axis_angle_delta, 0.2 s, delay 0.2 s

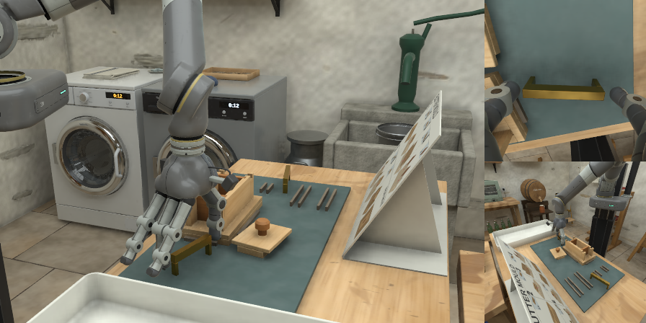R 470 -187 55, -1 -2 -100, -60 -80 2, 114, tips 0 -69 176, 30 122 159, 0 68 178, -30 125 157. Base. Camera 570 -1037 502, 0 95 -32, 100 0 -1

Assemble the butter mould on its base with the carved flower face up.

position: 0.0 0.0 0.0; gripper: 10.2; thumb: 0.0 0.6 0.0; index: 0.0 0.2 -0.2; middle: 0.0 -0.8 0.0; ring: 0.0 0.0 0.0
base: 0.0 0.0 0.0
